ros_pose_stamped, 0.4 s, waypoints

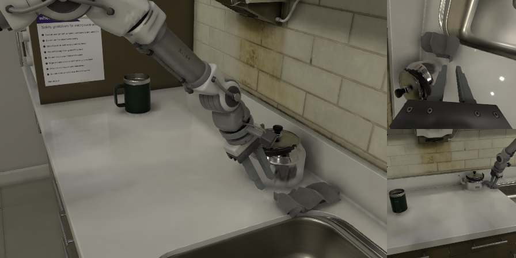R 738 -69 61, 49 -3 -87, -86 -17 -48, 22. Camera 261 -681 529, 40 82 -42, 90 -43 2
pose: {position: {x: 0.7376, y: -0.0691, z: 0.0615}, orientation: {x: -0.738, y: 0.624, z: -0.204, w: 0.153}}
gripper: {position: 0.0219}

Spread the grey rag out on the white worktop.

pose: {position: {x: 0.7676, y: -0.0753, z: 0.0200}, orientation: {x: -0.742, y: 0.619, z: -0.206, w: 0.154}}
gripper: {position: 0.0189}
